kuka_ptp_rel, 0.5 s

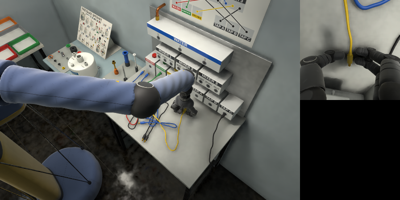R joints 74 44 -110 66 -51 0 3, 854 -484 804, 9 3 -100, -36 93 0, 26, tips 0 -25 159, 15 24 160, -15 23 160. Torso joints 927. Base. Camera 255 -969 1961, 35 49 -80, 76 -64 -6

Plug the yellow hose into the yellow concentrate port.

PTP_REL {A1 -0.02, A2 0.06, A3 0.00, A4 -0.02, A5 0.03, A6 0.03, A7 -0.08}
GRIP(8.9)
SET_thumb({thumb_x 0.0, thumb_y 4.7, thumb_z -0.1})
SET_index({index_x 0.0, index_y -7.5, index_z -0.3})
SET_middle({middle_x 0.0, middle_y -7.5, middle_z 0.0})
